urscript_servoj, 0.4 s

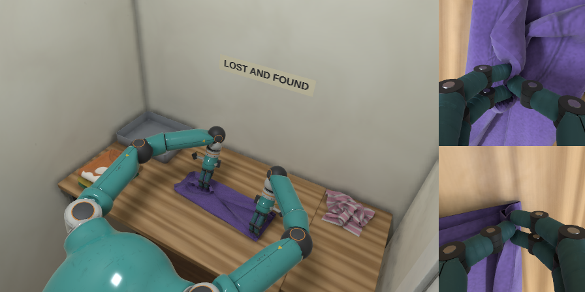R joints 117 49 -79 68 115 -107 -134, 530 -151 829, -47 0 -88, -88 0 47, 0, tips 0 -5 142, 12 7 145, -12 5 144. L joints 120 45 -77 59 -73 104 56, 589 134 851, -29 0 -96, 93 24 -28, 0, tips 0 4 141, 12 -8 144, -12 -6 144. Torso joints 332. Base. Camera -226 -474 1885, 65 43 -63, 58 -81 4
servoj([2.0368, 0.8636, -1.3853, 1.1854, 1.9998, -1.8659, -2.3329]) # right
rq_move(255) # right
set_thumb([0.000, -0.005, 0.142]) # right
set_index([0.012, 0.007, 0.145]) # right
set_middle([-0.012, 0.005, 0.144]) # right
servoj([2.1027, 0.7887, -1.3524, 1.0363, -1.2779, 1.8182, 0.9827]) # left
rq_move(255) # left
set_thumb([0.000, 0.004, 0.141]) # left
set_index([0.012, -0.008, 0.144]) # left
set_middle([-0.012, -0.006, 0.144]) # left
set_torso([0.332])
set_base([0.000, 0.000, 0.0000])

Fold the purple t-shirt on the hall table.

servoj([2.0401, 0.8631, -1.3998, 1.1838, 2.0064, -1.8554, -2.3384]) # right
set_thumb([0.000, 0.016, 0.129]) # right
set_index([0.012, -0.012, 0.135]) # right
set_middle([-0.012, -0.012, 0.135]) # right
servoj([2.0965, 0.7786, -1.3556, 1.0178, -1.2817, 1.8127, 0.9765]) # left
set_thumb([0.000, -0.015, 0.129]) # left
set_index([0.012, 0.011, 0.135]) # left
set_middle([-0.012, 0.010, 0.136]) # left
